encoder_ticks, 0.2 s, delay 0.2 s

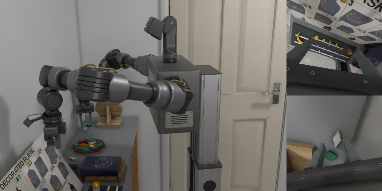R joints 95 60 -125 80 -60 8 8, 491 -553 50, 0 0 -100, 97 23 0, 44. L joints 114 37 -108 100 -83 19 151, 531 292 270, 0 0 -100, 0 -100 0, 110. Torso joints 807. Base. Camera 310 1408 814, -9 -95 -29, -99 10 -3
3131,2730,629,2958,1360,2136,2139,44,3350,2468,816,3188,1098,2259,3768,110,807,0,0,2048

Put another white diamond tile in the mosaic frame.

3069,2721,661,2923,1383,2125,2120,44,3350,2468,815,3187,1099,2258,3768,110,809,0,0,2048
